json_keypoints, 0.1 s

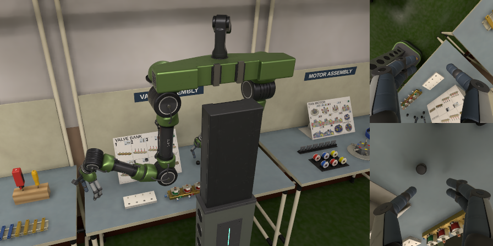R 558 -122 899, -4 3 -100, -66 -75 1, 60, tips 0 -39 145, 12 38 147, -12 38 147. L 123 581 1137, 0 0 -100, 82 57 0, 60, tips 0 39 145, 12 -38 146, -12 -38 147. Base. Camera -1059 483 2111, 84 -26 -48, -30 -95 0
{"right": {"points": [562.7, -125.4, 1018.8, 584.0, -92.5, 898.6, 531.1, -152.2, 899.4], "thumb": [0.0, -39.0, 145.2], "index": [11.5, 37.7, 146.7], "middle": [-11.5, 38.0, 146.9]}, "left": {"points": [123.1, 581.2, 1257.4, 155.5, 604.3, 1137.4, 89.8, 558.6, 1137.5], "thumb": [0.0, 39.4, 145.3], "index": [11.5, -37.7, 146.2], "middle": [-11.5, -37.6, 146.5]}, "base": [0.0, 0.0, 0.000]}

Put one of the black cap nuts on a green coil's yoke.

{"right": {"points": [592.4, -123.8, 990.8, 622.4, -97.7, 870.7, 561.8, -150.0, 870.9], "thumb": [0.0, -38.6, 145.3], "index": [11.5, 38.0, 146.7], "middle": [-11.5, 38.3, 146.9]}, "left": {"points": [123.5, 581.4, 1257.3, 156.0, 604.5, 1137.2, 90.1, 558.7, 1137.3], "index": [11.5, -37.1, 146.2], "middle": [-11.5, -37.9, 146.6]}, "base": [-0.2, 0.0, 0.000]}
